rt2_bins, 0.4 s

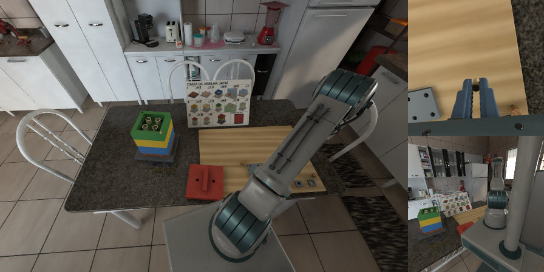R 304 -531 134, 13 -6 -99, -40 -92 0, 8. Base. Camera -4 125 838, 60 -21 -77, -33 -95 0

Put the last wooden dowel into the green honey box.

0 165 192 149 128 128 128 255 128 128 128
